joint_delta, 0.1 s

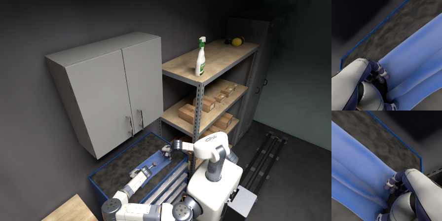R joints 32 37 -38 117 24 -89 46, 535 -184 30, 0 0 -100, 100 -2 0, 51, tips 15 14 125, 21 80 126, 4 80 125, -12 79 122, -27 82 110. L joints 84 38 -104 112 41 -70 87, 546 104 30, 0 0 -100, -100 2 0, 51, tips 15 -13 125, 21 -80 126, 4 -79 126, -13 -79 122, -28 -81 109. Torso joints 800. Base. Camera -165 576 1252, 55 -60 -59, -75 -66 -2

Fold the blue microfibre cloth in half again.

R500500500500500500500501t500500500i500501499m500501500r500501500l500500500 L500500500500500500500499t500499500i500500500m500500500r500499500l500500500
